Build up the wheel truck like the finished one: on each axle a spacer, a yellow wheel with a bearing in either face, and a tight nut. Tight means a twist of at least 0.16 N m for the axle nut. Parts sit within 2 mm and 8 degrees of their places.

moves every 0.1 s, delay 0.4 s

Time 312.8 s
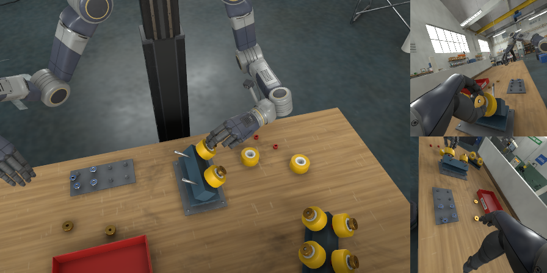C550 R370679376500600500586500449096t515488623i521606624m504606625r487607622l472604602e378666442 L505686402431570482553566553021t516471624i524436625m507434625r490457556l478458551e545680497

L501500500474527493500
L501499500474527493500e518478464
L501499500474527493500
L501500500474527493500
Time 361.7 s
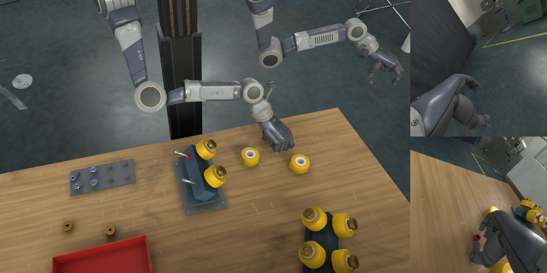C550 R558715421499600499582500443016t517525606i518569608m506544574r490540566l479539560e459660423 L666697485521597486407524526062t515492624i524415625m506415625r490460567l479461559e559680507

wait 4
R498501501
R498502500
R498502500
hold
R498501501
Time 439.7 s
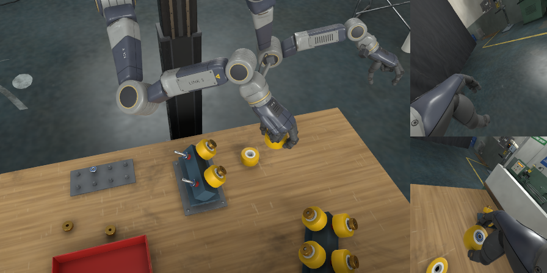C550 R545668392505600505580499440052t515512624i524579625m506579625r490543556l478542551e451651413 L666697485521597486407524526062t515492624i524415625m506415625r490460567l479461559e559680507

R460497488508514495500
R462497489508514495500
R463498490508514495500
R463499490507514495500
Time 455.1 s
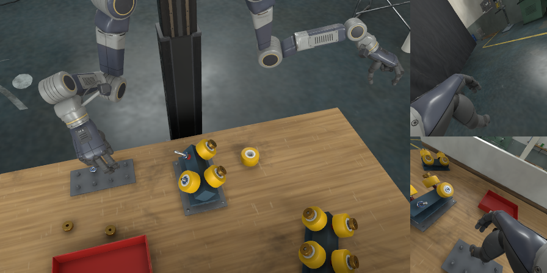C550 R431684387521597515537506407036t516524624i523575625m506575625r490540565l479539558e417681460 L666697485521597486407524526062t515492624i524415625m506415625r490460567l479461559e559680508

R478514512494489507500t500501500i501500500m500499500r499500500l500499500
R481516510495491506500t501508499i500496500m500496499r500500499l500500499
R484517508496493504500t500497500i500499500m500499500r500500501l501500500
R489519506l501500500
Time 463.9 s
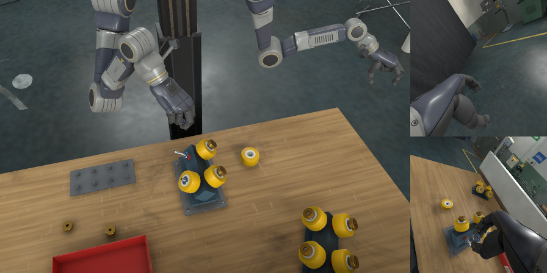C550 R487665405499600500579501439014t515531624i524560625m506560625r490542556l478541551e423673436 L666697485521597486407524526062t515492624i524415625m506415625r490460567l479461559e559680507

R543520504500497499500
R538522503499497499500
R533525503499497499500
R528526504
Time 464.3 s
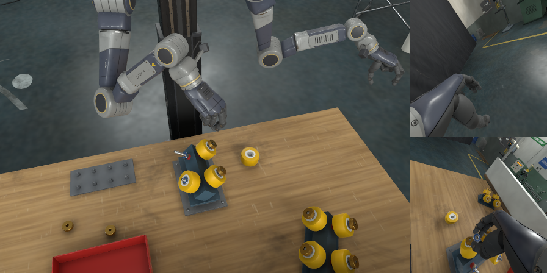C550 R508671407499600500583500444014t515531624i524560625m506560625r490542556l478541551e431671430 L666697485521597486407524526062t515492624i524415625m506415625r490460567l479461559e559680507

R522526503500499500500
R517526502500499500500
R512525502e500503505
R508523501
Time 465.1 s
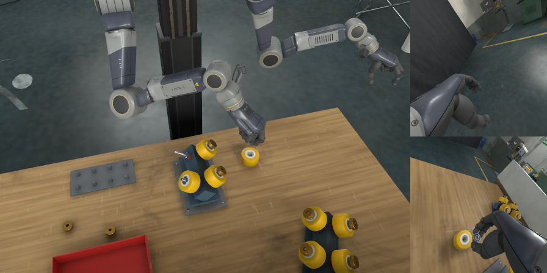C550 R533692409499600500586501449014t515531624i524560625m506560625r490542556l478541551e440672432 L666697485521597486407524526062t515492624i524415625m506415625r490460567l479461559e559680507

R499510500
R498510500
R499508500
R499507500
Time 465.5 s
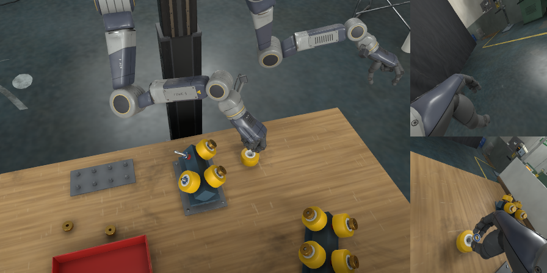C550 R535699409500600499586500449014t515531624i524560625m506560625r490542556l478541551e439673434 L666697485521597486407524526062t515492624i524415625m506415625r490460567l479461559e559680507

hold
hold
hold
hold
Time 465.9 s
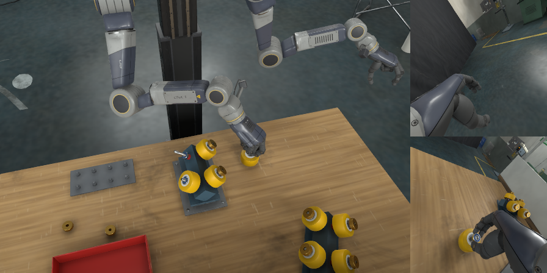C550 R535703409500600499586500449014t515531624i524560625m506560625r490542556l478541551e438674436 L666697485521597486407524526062t515492624i524415625m506415625r490460567l479461559e559680507

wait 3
R499500501
hold
R499501501
hold
R499501501
hold
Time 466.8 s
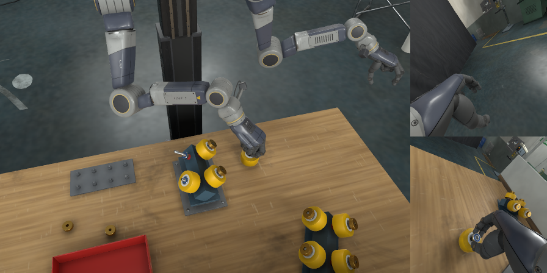C550 R535704409500600499586500449014t515531624i524560625m506560625r490542556l478541551e438674436 L666697485521597486407524526062t515492624i524415625m506415625r490460567l479461559e559680507

hold
R500500501
hold
hold
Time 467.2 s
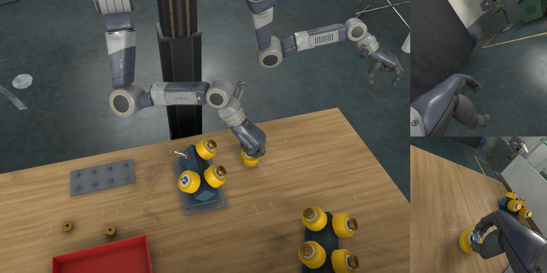C550 R535705409500600499586500449014t515531624i524560625m506560625r490542556l478541551e438675436 L666697485521597486407524526062t515492624i524415625m506415625r490460567l479461559e559680507

R498499500
hold
hold
hold
hold
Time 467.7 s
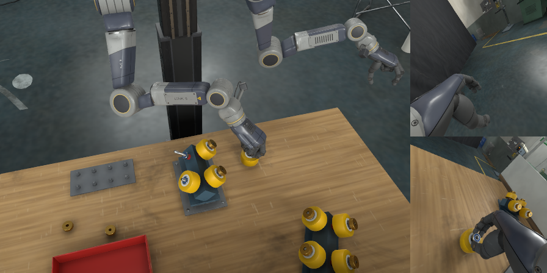C550 R535705409500600499586500449014t515531624i524560625m506560625r490542556l478541551e438674436 L666697485521597486407524526062t515492624i524415625m506415625r490460567l479461559e559680507

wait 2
Rt500506499i499496499m500498499
Rt500499500i500499500m500499500
Rt500499500i500502500m500502500
Rt500498500i500503500m500503500
Rt500497500i500504500m500504500
Rt500495500i500506500m500507500r500499502l500499501
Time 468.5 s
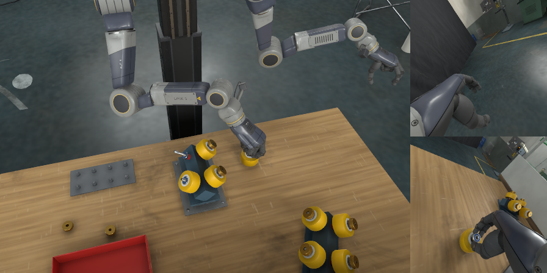C550 R535705409500600499586500449015t515530624i524561625m506560625r490542556l478541551e438675436 L666697485521597486407524526062t515492624i524415625m506415625r490460567l479461559e559680507

Rt500497500r501497503l501497503
Rt500499500r500499506l501498505
hold
Rr500500504
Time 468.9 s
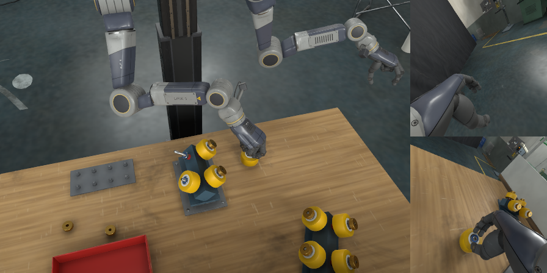C550 R535705409500600499586500449023t515526624i524565625m506564625r490542556l478541551e438675436 L666697485521597486407524526062t515492624i524415625m506415625r490460567l479461559e559680507

Rr500500502l500500502
Rr500500502
Rr500500502l500500502
Rr500500502l500500502
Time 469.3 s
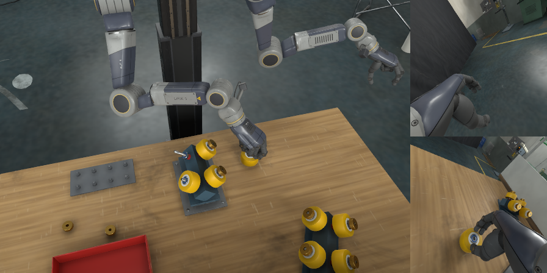C550 R535705409500600499586500449028t515525624i524568625m506568625r490540563l479539556e438675436 L666697485521597486407524526062t515492624i524415625m506415625r490460567l479461559e559680507

Rr500500502
Rl500500502
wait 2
R498499501t500492500i500509500m500508500
R498499502t500496500i500504500m500504500
Rt500489500i500511500m500511500
R499499501t500484500i500516500m500516500
Rt500480500i500520500m500520500
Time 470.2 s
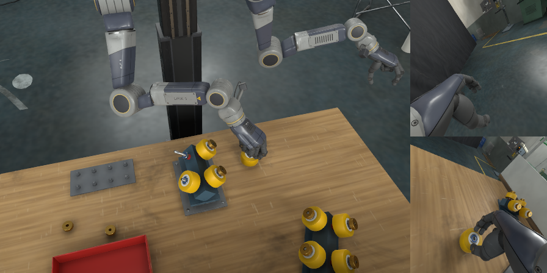C550 R535705409500600499586500449028t515525624i524568625m506568625r490540566l479539560e438675436 L666697485521597486407524526062t515492624i524415625m506415625r490460567l479461559e559680507

hold
hold
hold
hold
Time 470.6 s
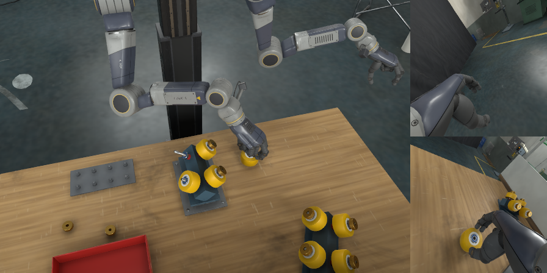C550 R535705409500600499586500449051t515514625i524580626m506580625r490540566l479539560e438675437 L666697485521597486407524526062t515492624i524415625m506415625r490460567l479461559e559680507

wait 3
R499503501
R499508501
R499510501
R499510500
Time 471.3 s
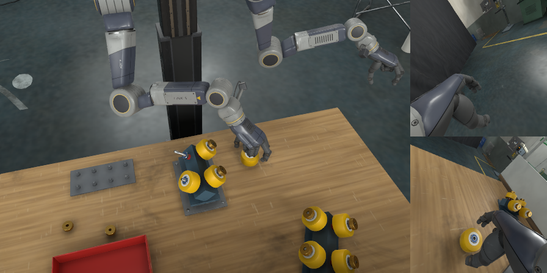C550 R535705409500600499586500449080t515499624i524594626m506594625r490540566l479539560e438675437 L666697485521597486407524526062t515492624i524415625m506415625r490460567l479461559e559680507

R499509500
R500508500
hold
R499501501
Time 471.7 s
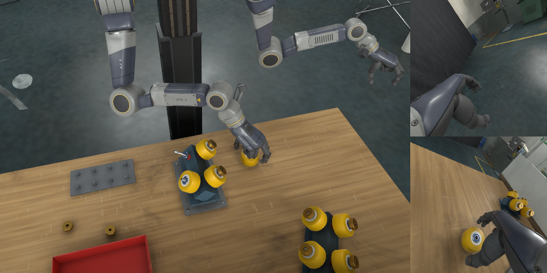C550 R535708409500600499586500449080t515499624i524594626m506594625r490540566l479539560e438675438 L666697485521597486407524526062t515492624i524415625m506415625r490460567l479461559e559680507

hold
Rt500505500i500496500m500495500
hold
Ri500496500m500495500
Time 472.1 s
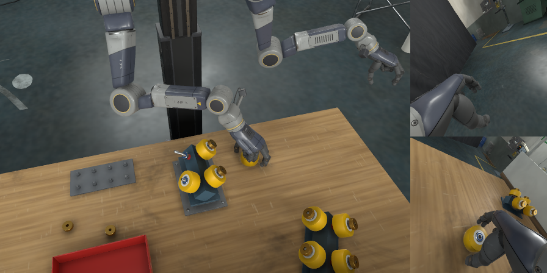C550 R535711409500600499586500449080t515499624i524594626m506594625r490540566l479539560e437676439 L666697485521597486407524526062t515492624i524415625m506415625r490460567l479461559e559680507

Rt500503500l500500499
Rt501513500i499494500m500494499r500500498l500500498
Rt500504500i500498500m500498500r500500499l500500499
Rt500511500i499494500m500494500r500500498l501500498
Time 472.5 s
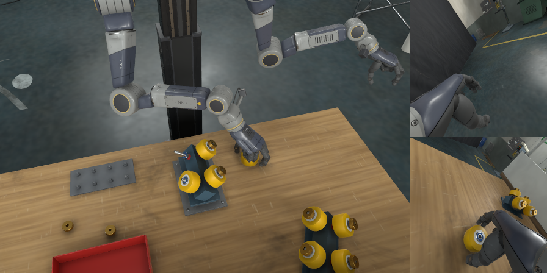C550 R535712409500600499586500449071t515504624i524590626m506590625r490540566l479539560e437676439 L666697485521597486407524526062t515492624i524415625m506415625r490460567l479461559e559680507

Rt500498500i500496500m500495501r500500501l500500501
hold
Ri500496500m500501500
Ri500495500
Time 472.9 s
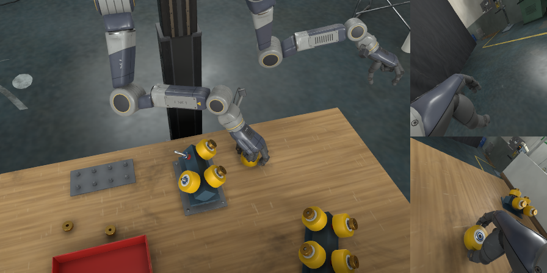C550 R535712409500600499586500449060t515511625i524586626m506586625r490540565l479539558e437676439 L666697485521597486407524526062t515492624i524415625m506415625r490460567l479461559e559680507

hold
Rt500501500i500499500m500499500
Rt500513499i500495499m500493499r500500499l501500499
Rt501525497i499490499m500487498r500500497l501500497
Rt502530495i499486498m500486497
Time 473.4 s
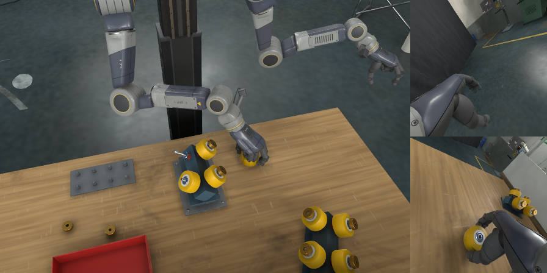C550 R535711409500600499586500449058t515509625i523581626m506584625r490540566l478539559e437676439 L666697485521597486407524526062t515492624i524415625m506415625r490460567l479461559e559680507

Rt502527495r500500497
Rt502529494i499482497m500485497r500500497l501501497
hold
Rr500500497
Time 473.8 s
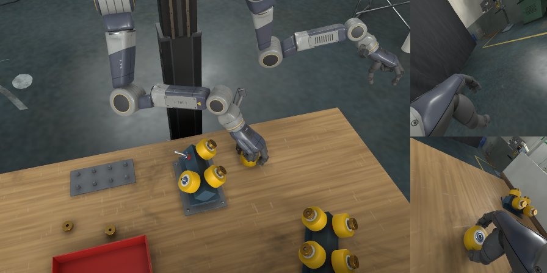C550 R535712409500600499586500449052t515513625i524580625m506581625r490540563l479539557e437676439 L666697485521597486407524526062t515492624i524415625m506415625r490460567l479461559e559680507

R499499501i498483497r500501497l500500498
R499498501
hold
Rr500501498l500501498
hold
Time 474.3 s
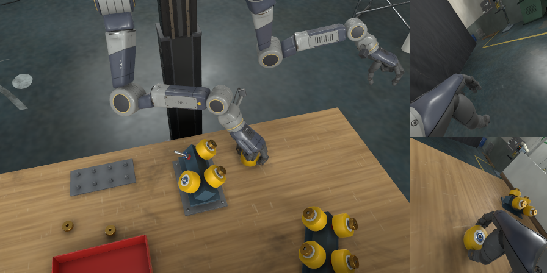C550 R535712409500600499586500449052t515513625i524579625m506580625r490540560l479540554e437676439 L666697485521597486407524526062t515492624i524415625m506415625r490460567l479461559e559680507

hold
R499495500t503530493r499501499l500501499
R499491500
R499487501
R498484501e501495492
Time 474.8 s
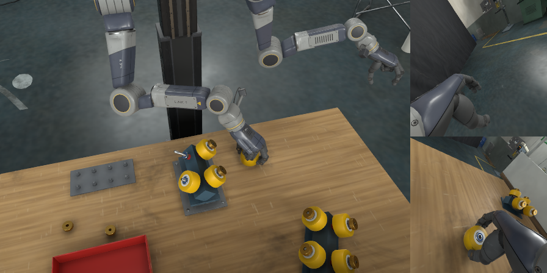C550 R535711409500600499586500449052t515512625i524579625m506580625r490542557l479541551e437676439 L666697485521597486407524526062t515492624i524415625m506415625r490460567l479461559e559680507

R498481501
R497478501
R496475501
R495472500
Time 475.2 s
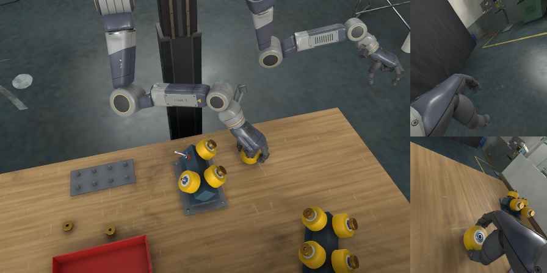C550 R535706409500600499586500449052t516513624i524579625m506580625r490542556l478542551e438675437 L666697485521597486407524526062t515492624i524415625m506415625r490460567l479461559e559680507

R492468499
R489464498
R484461497
R479460495501501500500e497489484
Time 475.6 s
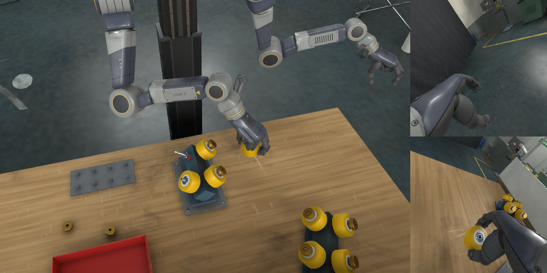C550 R534697409500600499586500449052t516513624i524579625m506580625r490542556l478542551e438673434 L666697485521597486407524526062t515492624i524415625m506415625r490460567l479461559e559680507

R474463493503505499500
R470467490505509497500
R468472489507512496500
R467477489508515496500
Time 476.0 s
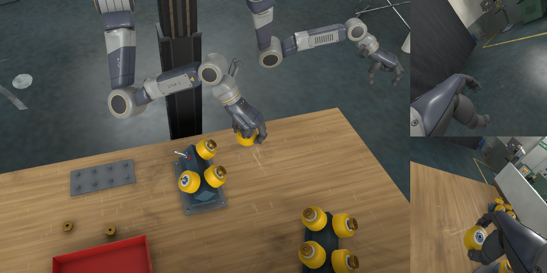C550 R527679408500600499586500448052t516513624i524579625m506580625r490542556l478542551e439669428 L666697485521597486407524526062t515492624i524415625m506415625r490460567l479461559e559680507

R468484491508515496500
R469489493508515495500
R470492494508515495500
R470493495508515496500
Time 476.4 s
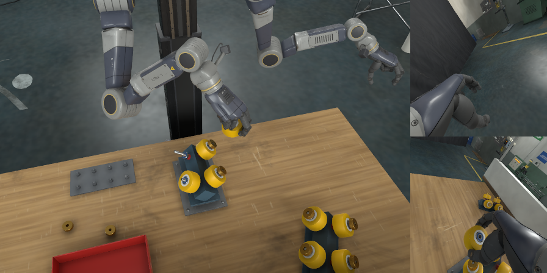C550 R514666403507599508575500434052t516513624i524579625m506580625r490542556l478542551e435668426 L666697485521597486407524526062t515492624i524415625m506415625r490460567l479461559e559680507

R470495494508515496500e489505508
R470497493507515496500
R472499493507515496500
R473500494508515496500
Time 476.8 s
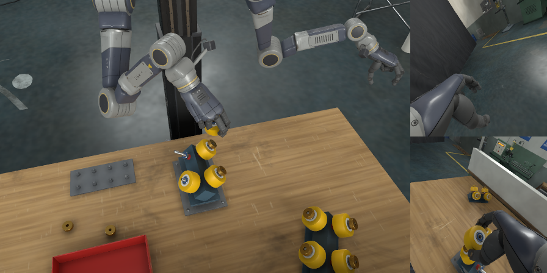C550 R503663401516597517561504420052t516513624i524579625m506580625r490542556l478542551e431670430 L666697485521597486407524526062t515492624i524415625m506415625r490460567l479461559e559680507

R474502495508514495500
R475503495507514495500
R476503496507515496500
R477504496508515496500
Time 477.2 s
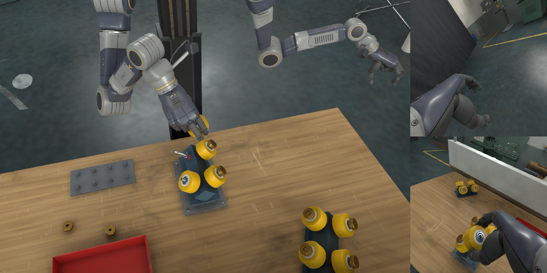C550 R491662398527594523541510409052t516513624i524579625m506580625r490542556l478542551e427673434 L666697485521597486407524526062t515492624i524415625m506415625r490460567l479461559e559680507

R479505496508515496500t503529494r500501500
R480505496507515496500
R480507497507515495500
R481509498507514495500
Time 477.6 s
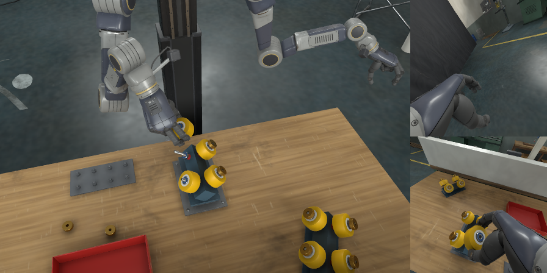C550 R480663395541587526518520404052t516513624i524579625m506580625r490542556l478542551e425677442 L666697485521597486407524526062t515492624i524415625m506415625r490460567l479461559e559680507

R483510498507514496500
R485511498507513496500
R488511498506512496500
R490511498506511497500
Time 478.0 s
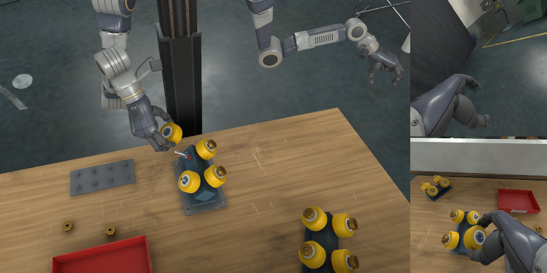C550 R472666393553581525498531405052t516513624i524579625m506580625r490543556l478542551e425679449 L666697485521597486407524526062t515492624i524415625m506415625r490460567l479461559e559680507

R493511500505510498500
R496510501504509498500
R498510502504507498500
R500511502503506498500
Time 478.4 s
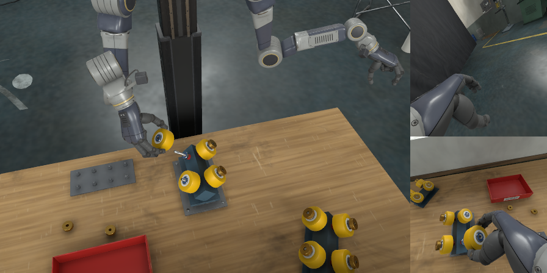C550 R468671392562576522484540410052t516513624i524579625m506580625r490543556l478542551e426681453 L666697485521597486407524526062t515492624i524415625m506415625r490460567l479461559e559680507

R503511502
R505510502
R506508502500500500500
R506507502
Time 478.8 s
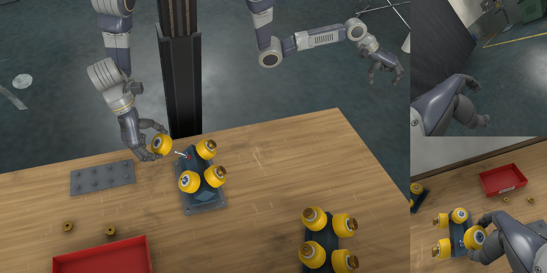C550 R467676392567572518473547416052t516513624i524579625m506580625r490543556l478542551e428682460 L666697485521597486407524526062t515492624i524415625m506415625r490460567l479461559e559680507

R505506502
R504505502
R502503502
hold
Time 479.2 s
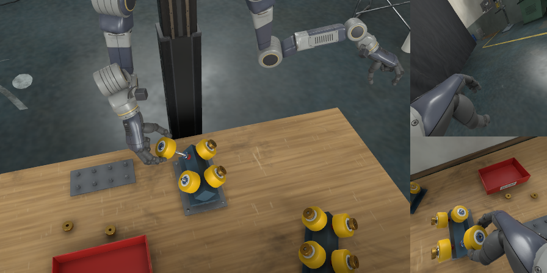C550 R470680393567571518473547416052t516513624i524579625m506580625r490543556l478542551e429683463 L666697485521597486407524526062t515492624i524415625m506415625r490460567l479461559e559680507

hold
hold
hold
hold
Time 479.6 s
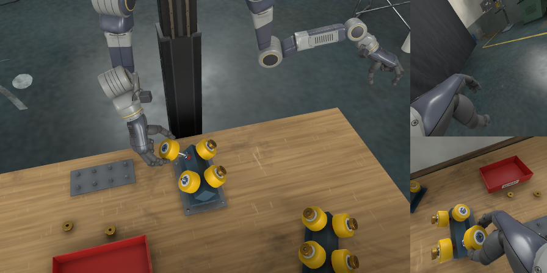C550 R471682393567572518473547416052t516513624i524579625m506580625r490543556l478542551e430683465 L666697485521597486407524526062t515492624i524415625m506415625r490460567l479461559e559680507

hold
R500500501
R502501502
R503503502
R503503502
R504504502
R504504502
R504505502
R504505503
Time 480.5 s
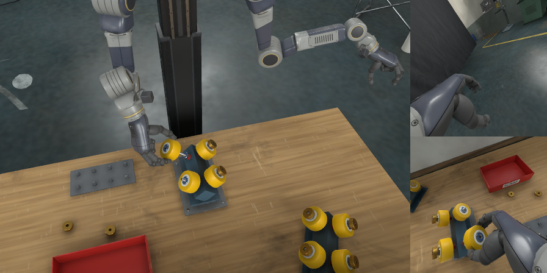C550 R472683394567572518473547416052t516513624i524579625m506580625r490543556l478542551e430683466 L666697485521597486407524526062t515492624i524415625m506415625r490460567l479461559e559680507

R503504503
R502503503
R501502502
hold
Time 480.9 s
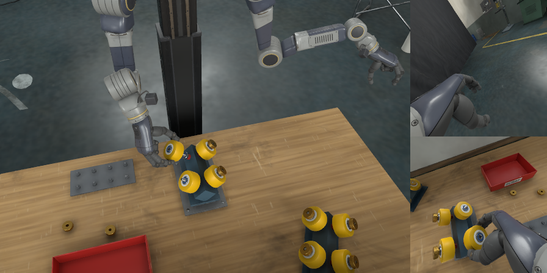C550 R475685394567572518473547416052t516513624i524579625m506580625r490543556l478542551e431683468 L666697485521597486407524526062t515492624i524415625m506415625r490460567l479461559e559680507

hold
hold
hold
hold
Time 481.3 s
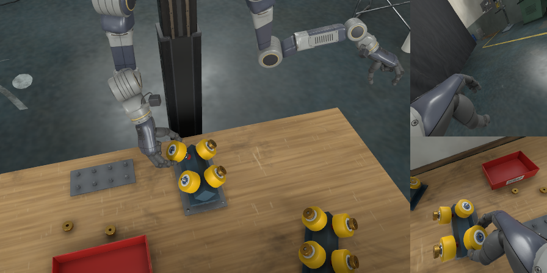C550 R476687395567572518473547416052t516513624i524579625m506580625r490543556l478542551e431684470 L666697485521597486407524526062t515492624i524415625m506415625r490460567l479461559e559680507

hold
hold
R500500500
R501500500
hold
R500500501t501529494i497483497m500486496
R500501501
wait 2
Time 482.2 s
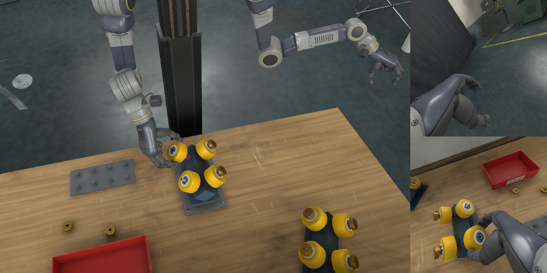C550 R477687395567572518473547416052t516513624i524579625m506580625r490543556l478542551e431684469 L666697485521597486407524526062t515492624i524415625m506415625r490460567l479461559e559680507

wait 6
R499500501
R500500501
R500500501
R500500501
hold
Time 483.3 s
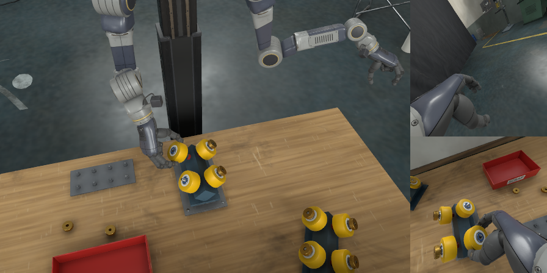C550 R477687395567572518473547416052t516513624i523579625m506580625r490543556l478542551e431684470 L666697485521597486407524526062t515492624i524415625m506415625r490460567l479461559e559680507

hold
hold
hold
hold
hold
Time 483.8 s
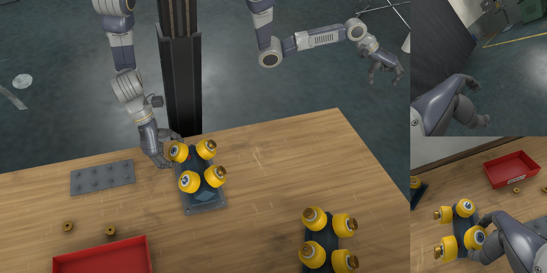C550 R478688395567572518473547416052t516513624i523579625m506580625r490543556l478542551e431684470 L666697485521597486407524526062t515492624i524415625m506415625r490460567l479461559e559680507

hold
R499500501
hold
hold
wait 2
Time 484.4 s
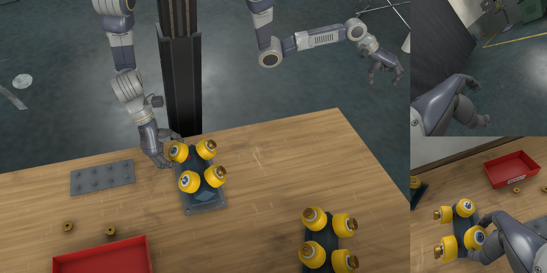C550 R478688395567572518473547416052t516513624i523579625m506580625r490543556l478542551e431684470 L666697485521597486407524526062t515492624i524415625m506415625r490460567l479461559e559680507

hold
hold
hold
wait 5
R498500500
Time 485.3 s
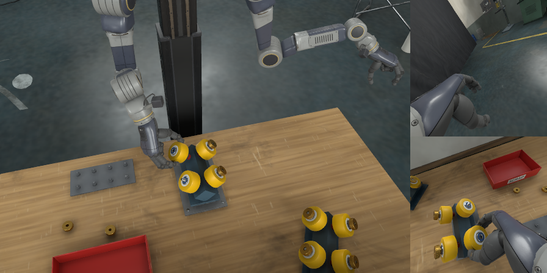C550 R478688395567572518473547416052t516513624i523579625m506580625r490543556l478542551e431684470 L666697485521597486407524526062t515492624i524415625m506415625r490460567l479461559e559680507

hold
hold
Rt500529494i499483497
R498500501
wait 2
